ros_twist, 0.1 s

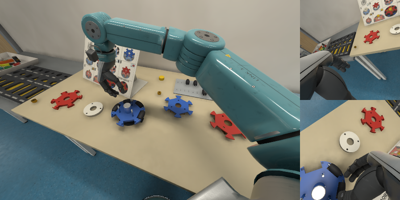R 556 -33 110, -35 -40 -85, 57 63 -53, 31, tips 15 24 125, 24 70 126, 7 70 125. L 331 438 268, 0 0 -100, -100 0 0, 96, tips 15 12 123, 21 -106 124, 4 -106 125. Base. Head -23 44. Camera 202 -31 383, 66 -27 -70, -38 -92 0

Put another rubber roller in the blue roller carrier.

right_twist: {linear: {x: -0.003, y: -0.274, z: 0.004}, angular: {x: 0.23, y: -0.20, z: 0.03}}
right_gripper: {position: 0.031}
right_thumb: {thumb_x: 0.000, thumb_y: 0.000, thumb_z: 0.000}
right_index: {index_x: 0.000, index_y: 0.000, index_z: 0.000}
right_middle: {middle_x: 0.000, middle_y: 0.000, middle_z: 0.000}
left_twist: {linear: {x: 0.000, y: 0.000, z: 0.000}, angular: {x: 0.00, y: 0.00, z: 0.00}}
left_gripper: {position: 0.096}
left_thumb: {thumb_x: 0.000, thumb_y: 0.000, thumb_z: 0.000}
left_index: {index_x: 0.000, index_y: 0.000, index_z: 0.000}
left_middle: {middle_x: 0.000, middle_y: 0.000, middle_z: 0.000}
cmd_vel: {linear: {x: 0.000, y: 0.000}, angular: {z: 0.00}}
head: {pan: 0.00, tilt: 0.00}
